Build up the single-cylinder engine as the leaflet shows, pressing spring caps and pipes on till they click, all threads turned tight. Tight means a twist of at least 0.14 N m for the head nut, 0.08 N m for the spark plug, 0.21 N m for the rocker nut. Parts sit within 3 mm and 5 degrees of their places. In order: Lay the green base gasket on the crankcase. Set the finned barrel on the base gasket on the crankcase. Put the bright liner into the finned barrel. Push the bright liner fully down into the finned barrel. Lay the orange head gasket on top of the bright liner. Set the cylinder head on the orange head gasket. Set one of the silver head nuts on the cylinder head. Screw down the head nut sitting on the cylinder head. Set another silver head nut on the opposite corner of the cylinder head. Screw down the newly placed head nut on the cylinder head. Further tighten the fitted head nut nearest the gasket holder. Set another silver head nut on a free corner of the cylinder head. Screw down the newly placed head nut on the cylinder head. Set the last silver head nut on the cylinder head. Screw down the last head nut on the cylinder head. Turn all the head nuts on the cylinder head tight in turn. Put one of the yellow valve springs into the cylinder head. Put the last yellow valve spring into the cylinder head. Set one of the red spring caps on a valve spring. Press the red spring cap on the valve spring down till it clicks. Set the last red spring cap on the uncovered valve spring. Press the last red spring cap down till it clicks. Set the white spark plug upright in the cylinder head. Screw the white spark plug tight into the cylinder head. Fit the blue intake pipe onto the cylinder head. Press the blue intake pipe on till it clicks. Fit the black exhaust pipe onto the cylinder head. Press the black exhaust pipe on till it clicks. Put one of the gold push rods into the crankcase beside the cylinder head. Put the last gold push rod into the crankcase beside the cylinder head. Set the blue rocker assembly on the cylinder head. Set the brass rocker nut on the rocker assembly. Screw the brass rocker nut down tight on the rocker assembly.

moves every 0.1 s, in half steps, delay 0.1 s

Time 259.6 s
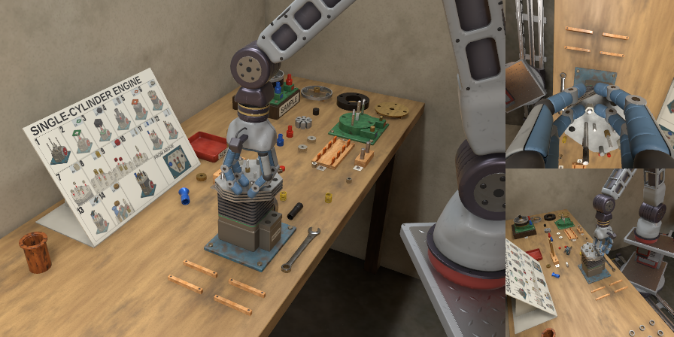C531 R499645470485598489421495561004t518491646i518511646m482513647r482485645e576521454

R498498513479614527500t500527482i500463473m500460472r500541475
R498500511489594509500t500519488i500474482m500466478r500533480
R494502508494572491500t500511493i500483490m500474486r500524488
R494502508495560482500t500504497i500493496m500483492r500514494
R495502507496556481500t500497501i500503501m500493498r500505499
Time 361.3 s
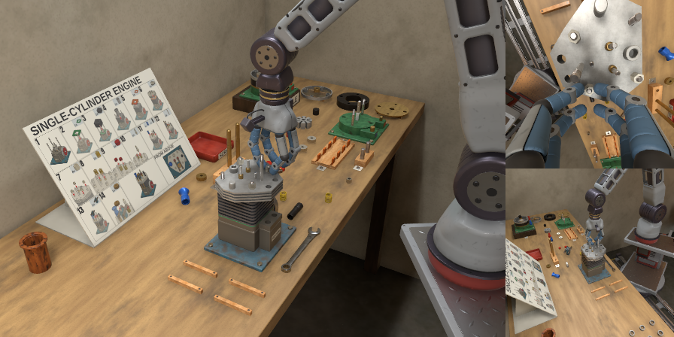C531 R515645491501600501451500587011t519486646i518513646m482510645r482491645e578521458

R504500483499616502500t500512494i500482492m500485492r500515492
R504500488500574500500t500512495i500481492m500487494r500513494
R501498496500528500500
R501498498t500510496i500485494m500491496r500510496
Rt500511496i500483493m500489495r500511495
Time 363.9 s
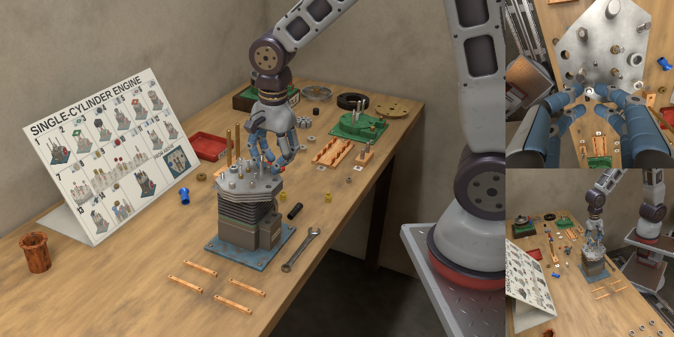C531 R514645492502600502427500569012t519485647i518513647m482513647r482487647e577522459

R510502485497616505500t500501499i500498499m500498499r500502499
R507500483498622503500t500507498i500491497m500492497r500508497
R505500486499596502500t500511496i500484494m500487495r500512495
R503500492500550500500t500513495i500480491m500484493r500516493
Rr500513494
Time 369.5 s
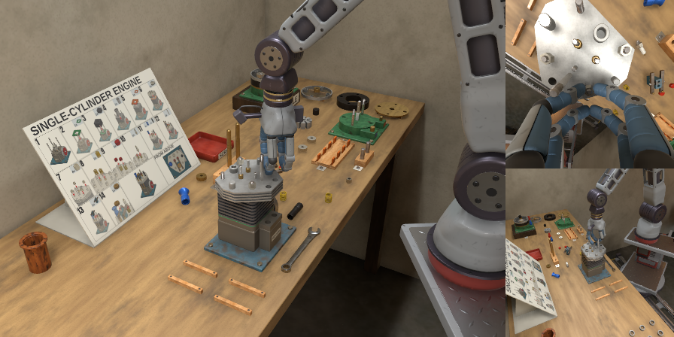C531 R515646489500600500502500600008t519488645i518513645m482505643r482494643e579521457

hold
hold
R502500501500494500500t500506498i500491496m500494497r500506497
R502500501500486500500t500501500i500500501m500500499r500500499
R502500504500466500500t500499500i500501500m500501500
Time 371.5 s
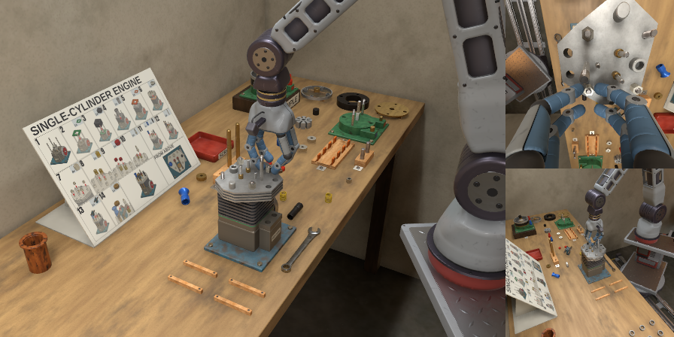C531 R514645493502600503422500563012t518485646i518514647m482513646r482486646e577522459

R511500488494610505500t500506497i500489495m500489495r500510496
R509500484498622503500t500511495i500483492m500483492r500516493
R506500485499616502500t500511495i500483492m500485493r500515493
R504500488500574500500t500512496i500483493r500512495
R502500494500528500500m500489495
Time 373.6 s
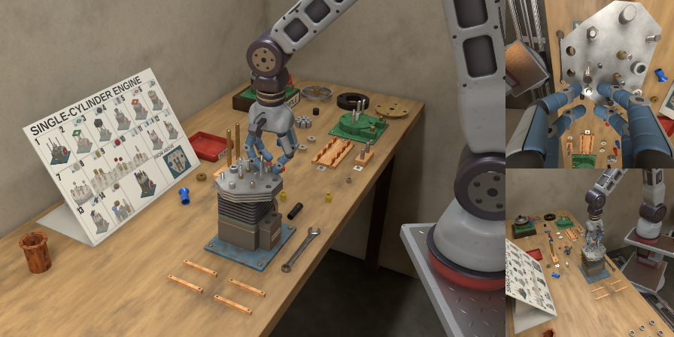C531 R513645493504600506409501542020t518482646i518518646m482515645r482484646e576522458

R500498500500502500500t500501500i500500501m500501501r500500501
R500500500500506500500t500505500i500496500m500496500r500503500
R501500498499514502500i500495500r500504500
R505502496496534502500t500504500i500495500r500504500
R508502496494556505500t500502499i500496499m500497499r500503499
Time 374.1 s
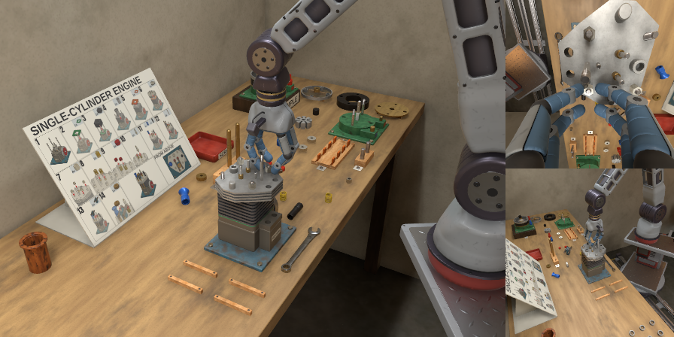C531 R513645493503600504415500553013t518485647i518515647m482514646r482486646e576522458

R510502492494586505500t500507497i500490496m500491496r500510496
R511500488495610507500t500511495i500484493m500484493r500516493
R509500484498622503500t500512495i500483492m500484493r500516493
R506500485499616502500t500512495i500482492m500488495r500512495
R505500489500574500500
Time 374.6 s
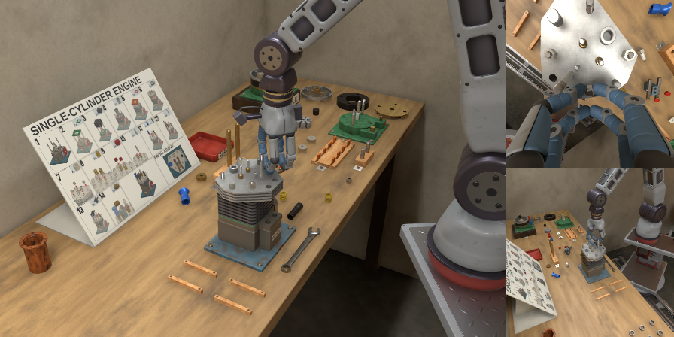C531 R515646489501600500499500600007t518488645i518512645m482506643r482494643e579521458

R503498495500528500500
hold
hold
R503500499500494500500t500506498i500491497m500494498r500506498
R503500502500486500500t500501500i500500501m500499500r500501500
R502500504500466500500t500499500i500501500m500501500r500499500
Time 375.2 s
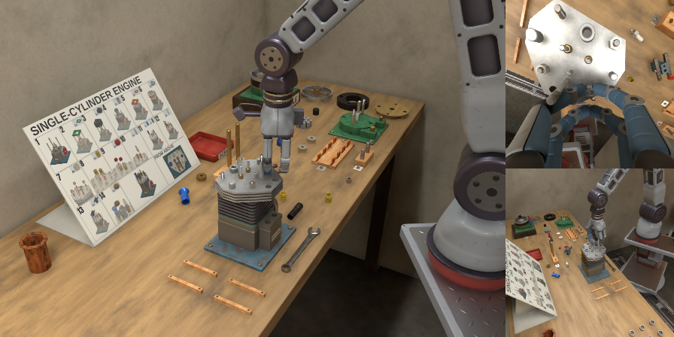C531 R515646489500600500501500600009t519487646i518512646m482506644r482494644e579521458

R502500508500440500500
R498500513501410498500t500499499i500501499m500501499r500499499
R494500515501390498500
R488500514505380493500t500497500i500504500m500503500r500497500
R486498510510386490500t500497500i500503500r500497500
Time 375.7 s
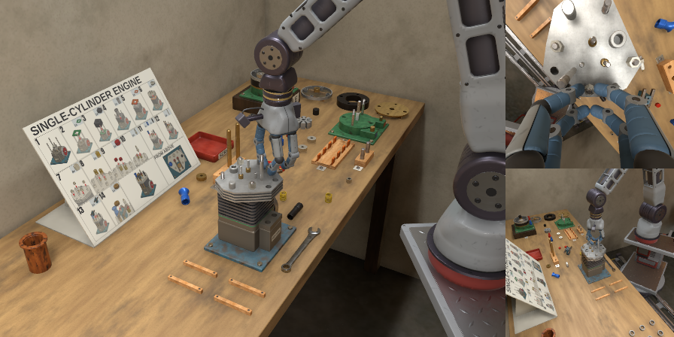C531 R514646492501600501437500578013t519486645i518514646m482508643r482492643e577522459

R489498505510426492500
R496498502504470498500t500499500m500504501r500496501
Rt500499501i500501501m500506502r500494502
Rt500499501i500502500m500507502r500493502
Ri500500501m500503502r500497502
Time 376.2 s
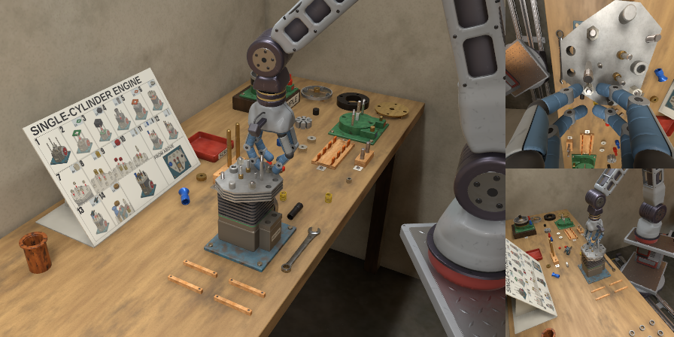C531 R513645493503600506410500543019t519482646i518517646m482513645r482486645e576522458

R500500500500506500500t500503500i500496500m500498501r500501501
R501500498499514502500t500504500m500497501r500502501
R504502498496534502500t500504500i500495500m500497500r500504500
R508502496492556504500t500501500i500499500m500499500r500501500
R510502492494586505500t500504498i500493497m500493497r500506497
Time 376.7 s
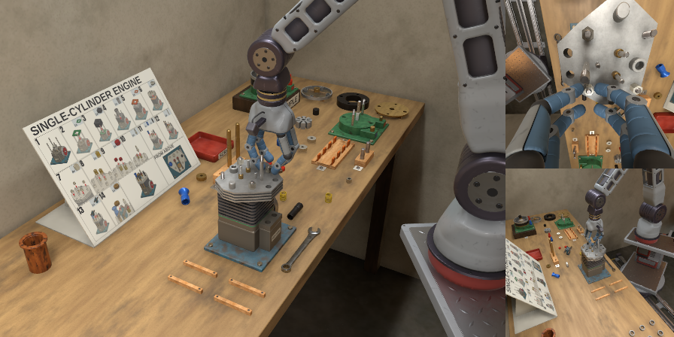C531 R513645493503600504418500558013t519485647i518514646m482513646r482486646e577522459

R511502488495610507500t500509496i500487494m500487494r500513494
R509502484498622503500t500512494i500482491m500483491r500517492
R507500483499616502500m500487494r500513495
R504498488500574500500t500511495i500483492m500489495
R502498494500528500500t500511496
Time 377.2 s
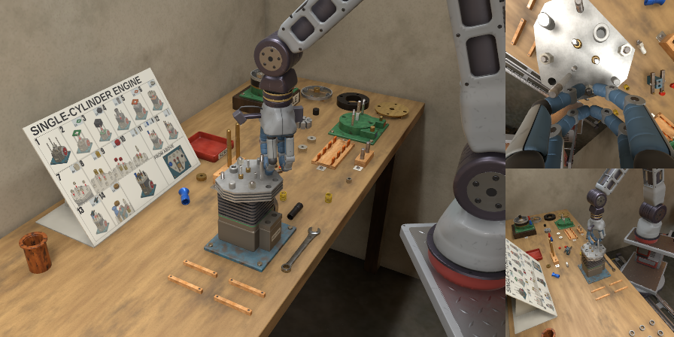C531 R515646489501600500502500600008t519488645i518512645m482505643r482494643e579521458

R501498498500504500500i500483493r500511495
Rm500489495
Rt500508497i500487495m500491497r500508497
R500500500500494500500t500503499i500495498m500497499r500503499
R502500501500486500500t500499500i500500499m500500499r500499500
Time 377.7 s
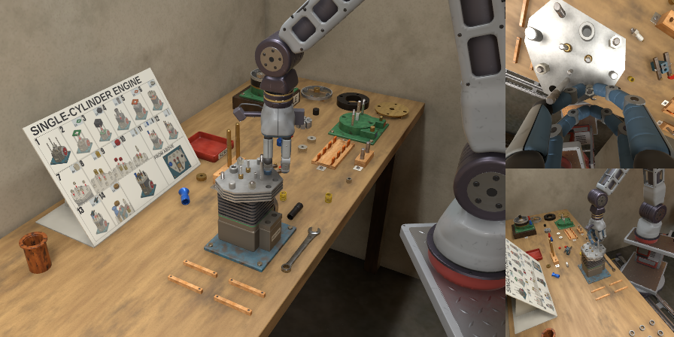C531 R515646489501600500504500600008t519488645i518512646m482506644r482494644e579521458

R499500504500466500500m500501500
R499500509500442500500t500499499i500500499m500501499r500499499
R495500514500412500500t500499500i500500499m500501500r500499500
R493500514501390498500t500497500i500502500m500503500r500497500
R488498514505380493500t500497500i500503500
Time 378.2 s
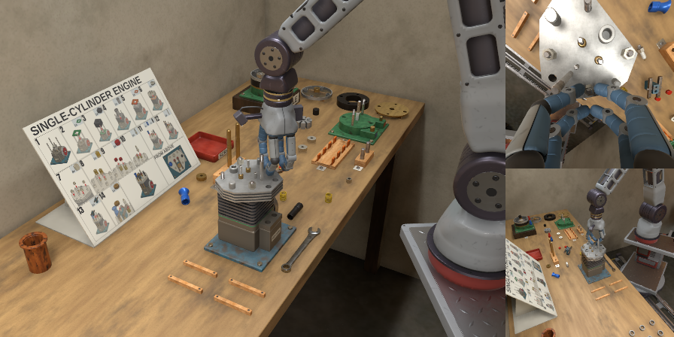C531 R515646491501600500455500589013t519486645i518514645m482508643r482492643e578521459

R486498510511386491500t500497499i500502500
R491498506509426494500t500498500i500502500m500505501r500495501
R496500502504470498500t500499501i500502501m500507502r500494502
Rt500499501m500507502r500493502
Rt500499501i500502501m500506502
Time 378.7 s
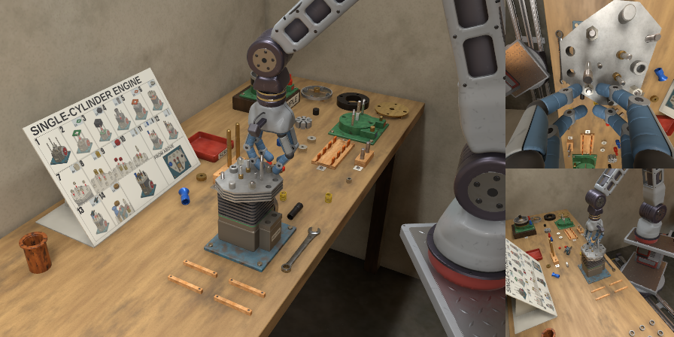C531 R513645493503600506410500543019t519482646i518518646m482515645r482485645e576522458

Rt500500501i500500501m500501502r500499502
R500500500500504500500t500504501i500496501m500497501r500502501
R501500498498508499500
R503502499497512501500t500505500i500495500m500495500r500505500
R503502499497518501500t500505498i500493498m500493498r500507498
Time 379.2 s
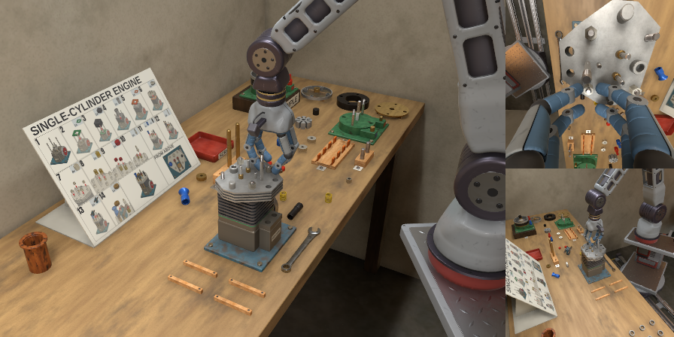C531 R513645493504600506411501546014t519485647i518515647m482514647r482485646e576522458

R506502499496532502500t500511496i500485494m500485494r500515494
R505502496495552504500t500516492i500478489m500478489r500522489
R508502491495582507500t500516492i500479489m500481490r500519490
R509500487495606507500t500516493i500479490m500484492r500516493
R509500484498618503500t500515494i500480491m500485493r500514493
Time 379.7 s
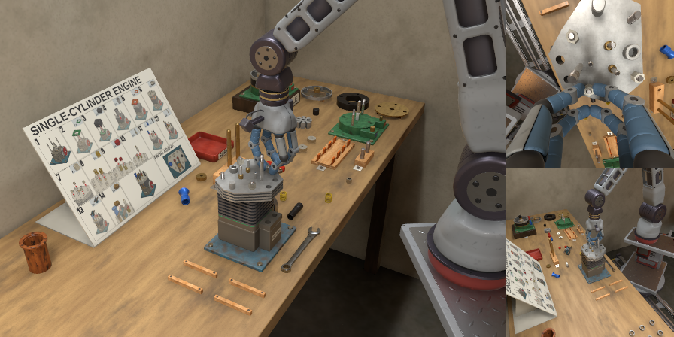C531 R515646492502600501443500582007t518488646i518511646m482505644r482495643e578521459

R504500483499614502500t500514494m500486493
R501498488500574500500t500513494i500481491m500487493r500513493
Rt500510495i500484493m500490495r500509495
R499500497500504500500t500508497i500487495m500493497r500506498
R500500500t500507497i500489496m500495498r500505498
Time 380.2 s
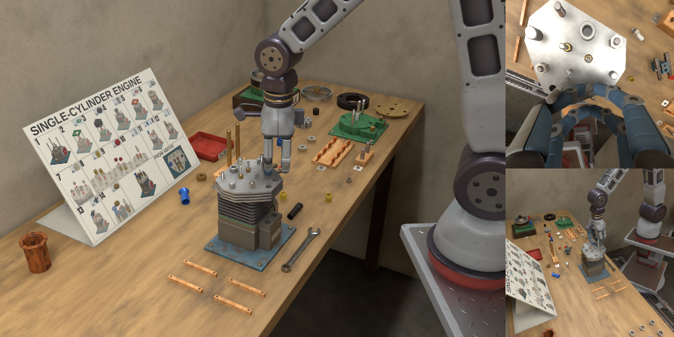C531 R515646489501600500505500600008t518488646i518512646m482505644r482494644e579521458

Rt500505498i500492497m500497499r500503499
R500500500500494500500t500502499i500497499m500499499r500502499
R499500502500486500500t500500499i500500499m500500499r500500499
R499500504500466500500t500499500i500500499
R499500509500442500500i500500499m500501500r500499500
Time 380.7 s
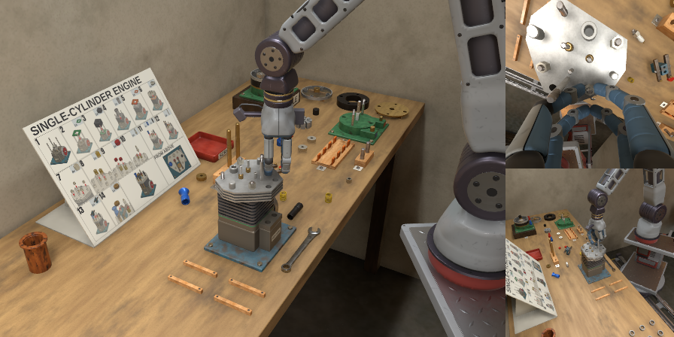C531 R515646489501600500497500600010t518487646i518513646m482507644r482493644e579521458

R496500512500412500500t500499500i500501500r500499500
R493500514501390498500t500497500i500502500m500503500r500497500
R488498514506380495500t500494500i500505500m500507501r500493501
R485498511511386491500t500494500m500509502r500492502
R489500505507426493500t500497500i500503500m500508502r500492502
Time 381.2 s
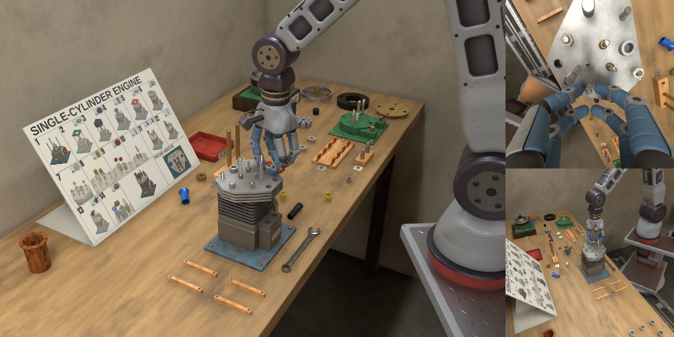C531 R513645493502600503422500562019t518482646i518517646m482511645r482489644e576522458

Rm500506501
R502500501500496500500t500501501m500503501r500496501
hold
Rm500499501r500500501
R500500500500504500500t500504500i500496500m500495500r500504500
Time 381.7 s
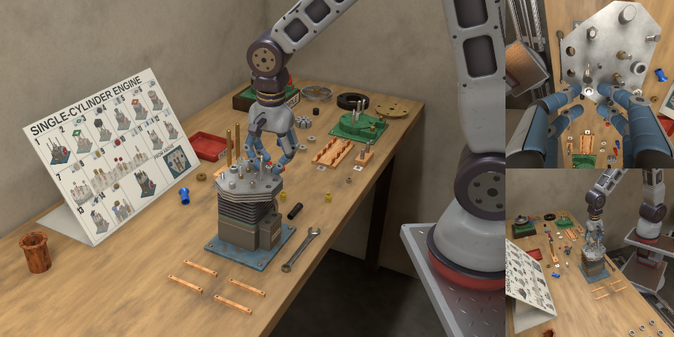C531 R513645493503600506410501543021t518481647i518519646m482518647r482482646e576522458

R500502500500508500500t500506500
R501502498500512500500m500495500r500505500
R503502499499518502500t500504500i500496500
R504502498495532504500t500504498i500495498m500495498r500505498
R507502497494552505500t500510495i500487495m500486494r500513494
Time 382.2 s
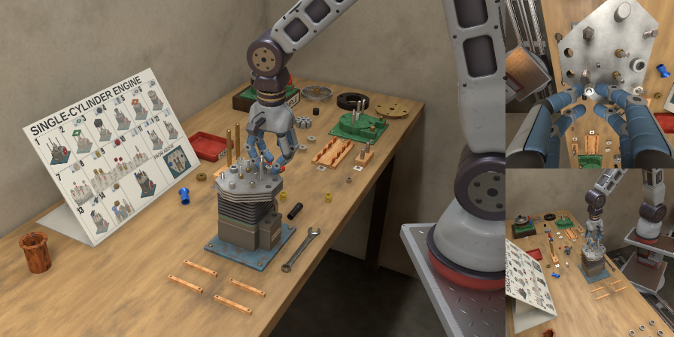C531 R513645493503600505415500553012t518486647i518514646m482513647r482487647e576522459

R508502491495582507500t500512494i500485493m500483492r500516492
R509502487497606505500t501515493i500482491m500483491r500516492
R507500483498618503500t501515493i500481491m500485492r500515493
R504500483499614502500t501516493i500479490m500484492r500516492
R501500488500574500500
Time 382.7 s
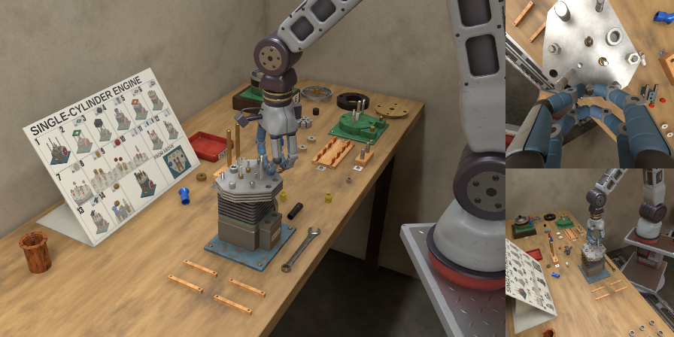C531 R515646490501600500482500598007t518488646i518512645m482505643r482494643e579521458

R501498496500528500500
Rt500515493
Rm500485492r500515493
Rt500511495i500485493m500489494r500511495
R500500500500496500500t500504498i500495498m500496498r500504498
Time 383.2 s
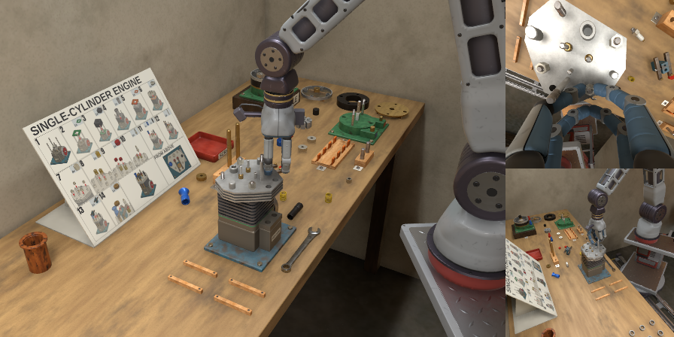C531 R515646489501600500504500600008t518489646i518512645m482505643r482494643e579521457

R499500502500488500500t500499500i500501500m500501500r500500499
R499500504500466500500r500499500
R499500509500442500500t500499500
R495500514500412500500t500499500i500500499m500501500r500499500
R491500516500390500500t500497500i500502500m500502500r500498500
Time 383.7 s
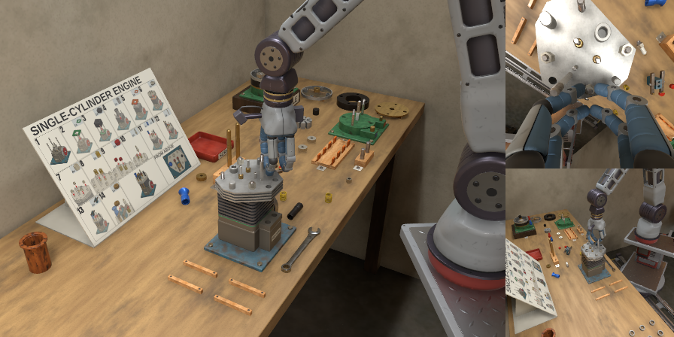C531 R515646491501600500464500593012t518486646i518515646m482507644r482492644e578521458

R488498514506380495500t500496500i500504500m500504500r500496500
R488498511511386491500t500496499i500503500m500503500r500497500
R489500505508426491500i500501500
R496500502502470497500t500499500m500506501r500496501
Ri500501501m500507502r500495502
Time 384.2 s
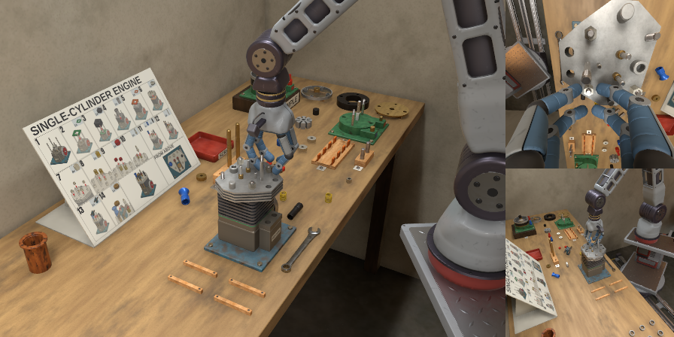C531 R513646493504600506410501543019t519482645i518517645m482511644r482488644e576522458

Rt500500501r500495502
Rm500502502r500497502
R501500498500504500500t500503500i500497500m500497501r500502501
R501500498500508500500t500504500
R501500498499512502500t500504500i500496500
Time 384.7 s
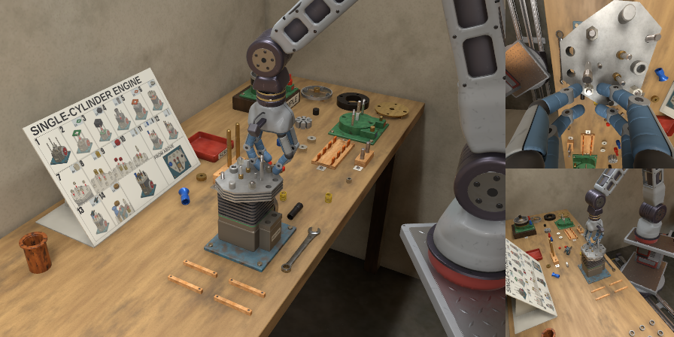C531 R513645493504600506411501546015t519485646i518516646m482514647r482486646e576522458

R503500499499518502500t500504500i500496500m500498500r500502500
R506502499496534502500t500502499i500496499m500495498r500504499
R507502497494552505500t500508496i500488495m500486494r500513495
R508502491494580505500t500514493i500480490m500479489r500520490
R509500487497606505500t500516493i500480490m500480490r500520490
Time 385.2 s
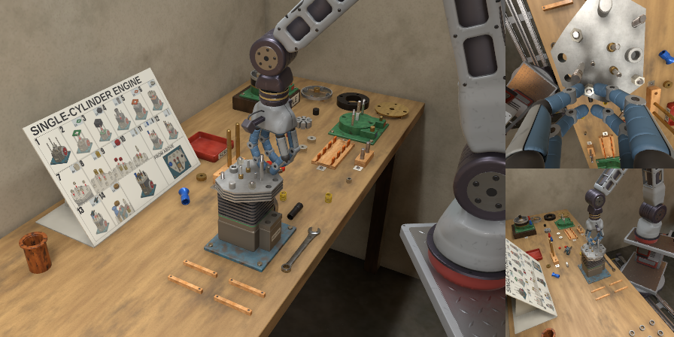C531 R514646492502600501435500576008t518487645i518512645m482505643r482493644e577522459

R507500483498618503500i500480490
R504498483499612502500
R502498489499574502500i500479490
hold
hold
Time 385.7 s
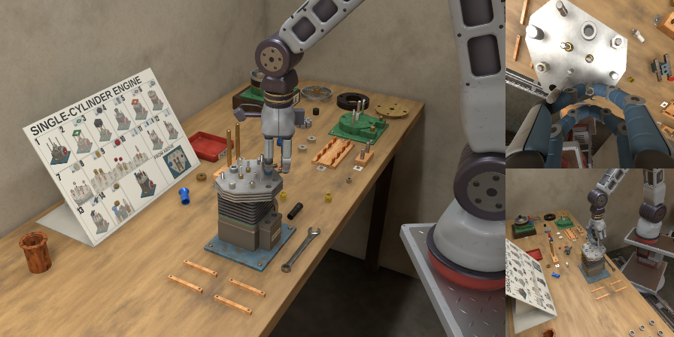C531 R515646489500600500505500600007t518488645i518512645m482504643r482494643e579521458

hold
R500498500500496500500t500507497i500489495m500492496r500509496
R499500502500486500500t500499500i500499500m500499500r500501500
R499500504500466500500i500501500m500501500r500499500
R499498509500442500500t500499500
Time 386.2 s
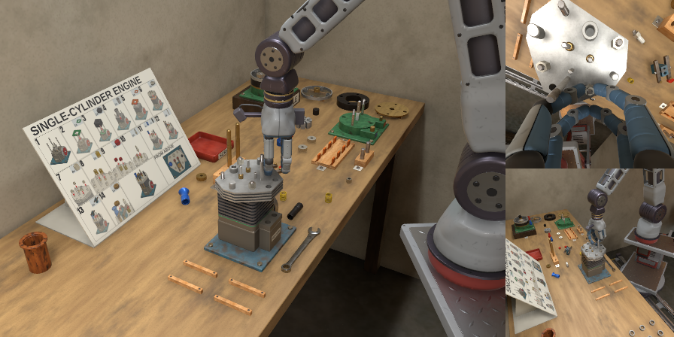C531 R515646490501600500488500599011t518487646i518514646m482506644r482492644e579521458

R496500512500412500500i500501500m500501500r500499500
R493500514501390498500t500499500
R488500514506380495500t500496500i500503500m500503500r500497500
R486498510511386491500
R489498505509426494500t500497500i500501500
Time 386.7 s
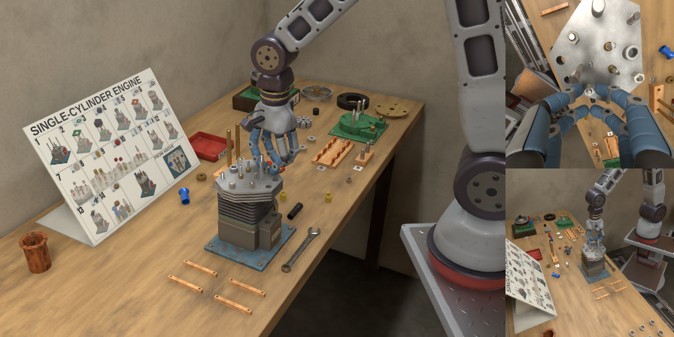C531 R513646493503600506412500548018t518483646i518517646m482509644r482490644e576522458

R496498502502470497500t500499500i500501500m500506501r500495501
Rm500507502r500494502
Rt500499501i500502501m500508502r500494502
Rt500500501i500500501m500502502r500498502
R500502500500504500500t500503501i500497501m500498502r500503501
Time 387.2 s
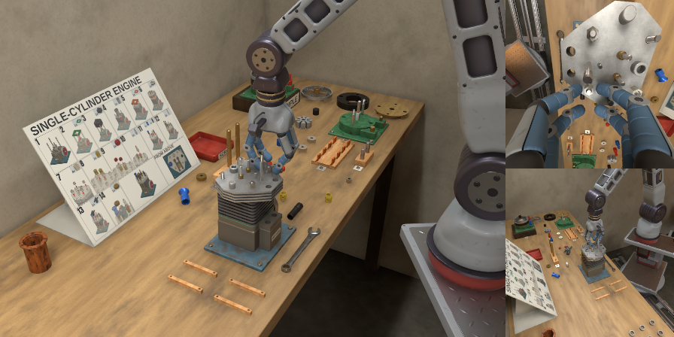C531 R513645493504600506410501543020t518482647i518518647m482516646r482484646e576522458

R502502501500508500500t500505500i500495500m500497501
R503502499499512502500t500505500i500495500m500497500
R504502498499518502500t500506498i500491497m500491497r500509497
R504502498496534502500t500512495i500483493m500482492r500517492
R507502497494552505500t500516492i500477488m500477488r500523488
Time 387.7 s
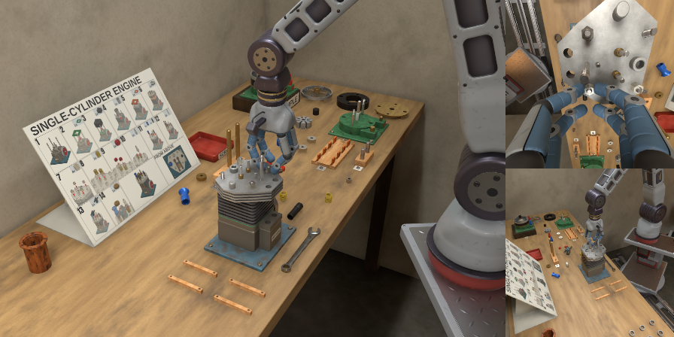C531 R513646493503600504417501556009t518487646i518512646m482507644r482493644e576522459

R510502492495582507500i500479490m500483491r500517491
R509502487497606505500t500516493m500484492
R507500483498618503500i500479490m500483492r500516492
R504500483499612502500i500478489m500483491r500517491
R502500489499572502500r500517492
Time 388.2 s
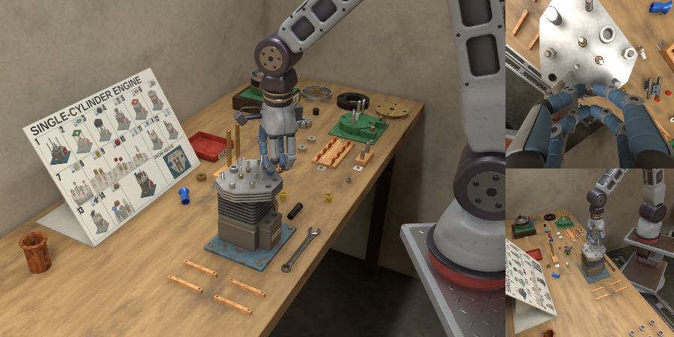C531 R515646490501600500492500600007t518488646i518512646m482505644r482494643e579521458

R501500496500530500500t500513494i500480491m500486493r500515493
R501500498500506500500t500512495i500482492m500488494r500513494
Rt500510495i500485493m500490495r500510495
R500500500500498500500t500507497i500489495m500493497r500507497
R500500500500494500500t500503499i500496499m500497499r500503499
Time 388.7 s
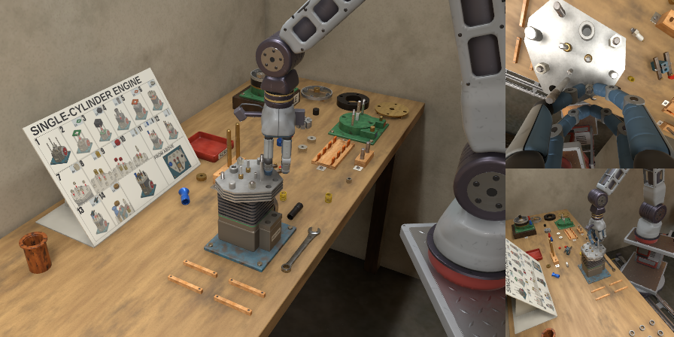C531 R515646489500600500505500600008t518488646i518512646m482506644r482494644e579521457

R499500502500486500500t500499500i500499500m500499500r500499500
R499500504500466500500i500501500m500500499
R499500509500442500500m500501500
R496500512500414500500t500499500r500500499
R493500514501390498500t500497500i500502500m500503500r500498500
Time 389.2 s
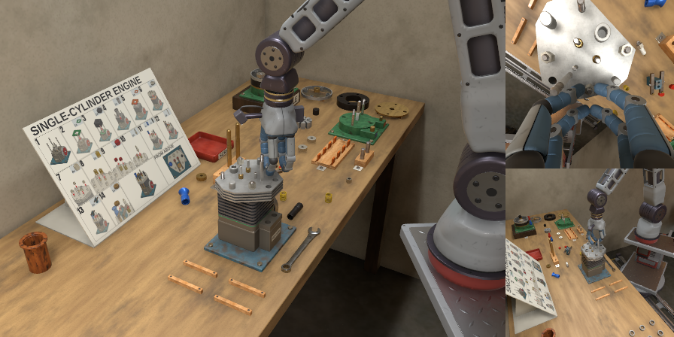C531 R515646491500600500455500589013t518486646i518514646m482507645r482492644e579521458

R488500514505380493500t500494500i500505500m500508501r500493501
R485498511511386491500t500494500i500506500m500509501r500491502
R489498505510426492500t500497500i500504500m500508502r500492502
R496500502505470496500i500503500m500505501r500494501
Ri500500501m500503501
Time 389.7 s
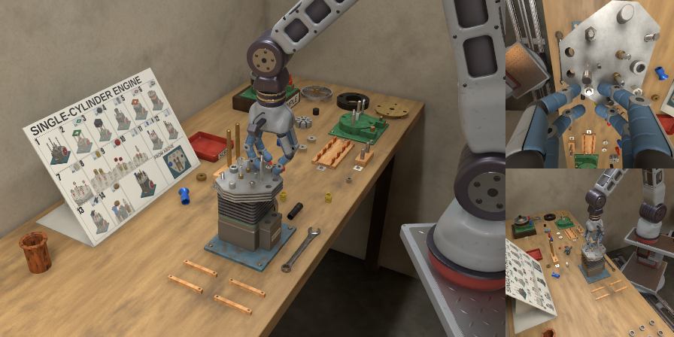C531 R513645493504600507410500543023t518480646i518519646m482517646r482483646e576522458

Rt500501500
Rm500499500r500501500
R501502498499504502500t500504500i500496500m500496500r500504500
R503502499497508501500i500495500
R503502499497512501500t500504501i500495500m500496501r500504501
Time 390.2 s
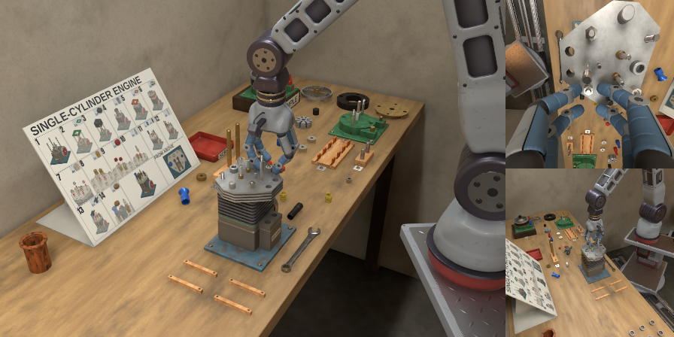C531 R513645493503600505411500546016t518484646i518516647m482515646r482485646e576522458

R503502499497518501500t500504500i500496500m500497500r500503500
R505502496496534502500t500503499i500495498m500495498r500504499
R508502496495552504500t500510496i500485494m500485494r500514494
R508502491495582507500t501516493i500477489m500477489r500522489
R511502488497606505500t501516493i500477489m500479490r500521490
